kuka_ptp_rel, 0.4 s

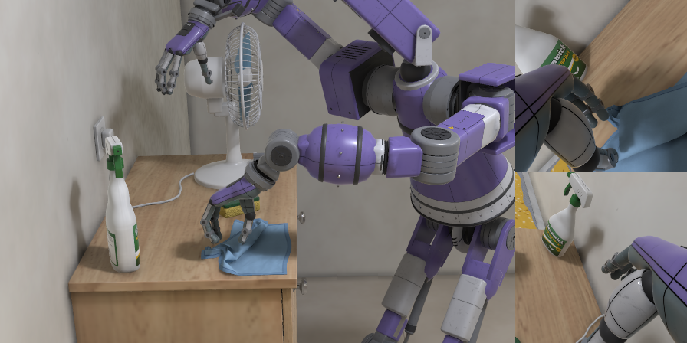R joints 11 130 36 93 113 -67 28, 518 -305 1252, 0 0 -100, 100 0 0, 96, tips 15 -12 123, 21 106 124, 4 106 125, -13 107 122. L joints 114 18 -82 67 87 -54 -11, 648 -33 1001, 10 -1 -99, -53 84 -6, 36, tips 14 -22 124, 22 -72 126, 3 -72 126, -13 -72 122. Torso joints 419. Camera 1671 1202 1693, -63 -70 -33, -73 68 -4

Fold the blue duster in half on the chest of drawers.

L: PTP_REL {A1 -0.89, A2 -9.46, A3 4.73, A4 -17.16, A5 8.37, A6 -5.20, A7 -26.76}
L: GRIP(34.0)
L: SET_thumb({thumb_x 0.6, thumb_y -0.6, thumb_z 1.0})
L: SET_index({index_x -0.9, index_y 1.0, index_z -0.6})
L: SET_middle({middle_x 1.0, middle_y 0.1, middle_z 0.0})
